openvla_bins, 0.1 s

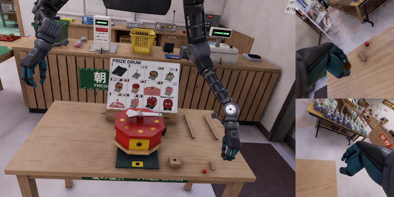R -450 -66 820, -10 88 47, -44 38 -81, 22, tips 15 29 124, 24 66 126, 7 65 125, -10 41 66. L 377 276 978, -10 88 47, -5 -48 88, 23, tips 15 -26 124, 24 -65 125, 6 -62 125, -10 -41 57. Base. Camera 1516, 10 -88 -47

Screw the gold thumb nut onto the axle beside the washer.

128 128 128 128 128 128 58 128 128 128 128 128 128 128 128 128 128 128 128 127 113 120 127 134 131 22 128 128 128 128 128 128 128 128 128 128 128 128 128 128 128
